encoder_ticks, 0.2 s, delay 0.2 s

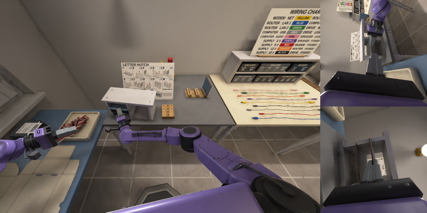R joints 58 -7 85 62 -56 68 -1, 626 176 110, 96 29 0, 0 0 100, 3. L joints 131 105 38 103 -11 -64 19, 473 369 179, 48 -82 -31, -15 27 -95, 0. Torso joints 744. Base. Head -10 48. Camera 128 -13 658, 66 -12 -74, -17 -98 0
2713,1973,3019,2753,1409,2822,2033,3,3544,3243,2477,3219,1925,1316,2261,0,744,0,0,2048,1933,2595

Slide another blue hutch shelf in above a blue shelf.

2720,1970,3021,2732,1415,2801,2050,0,3544,3243,2477,3219,1925,1316,2261,0,744,0,0,2048,1934,2595
